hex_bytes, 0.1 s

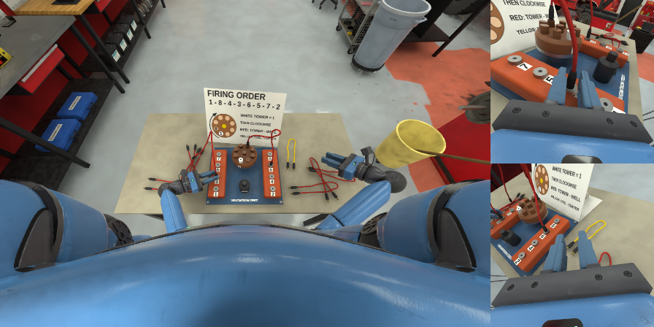R 348 611 339, -61 44 66, 73 0 68, 23. L -152 750 317, 89 18 42, 43 0 -91, 23. Base. Head 0 63. Camera 832, 0 89 45, 100 0 0

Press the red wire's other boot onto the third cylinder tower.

800800800800800800C1F80A7FD774800800800C28800800800800800
